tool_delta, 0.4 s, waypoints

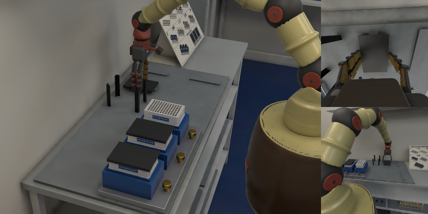R -59 855 1553, -1 100 0, 33 0 95, 89. Base. Camera 1752, 2 53 85, 100 -3 0

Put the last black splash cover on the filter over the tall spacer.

R482472402501499500494 B500500500
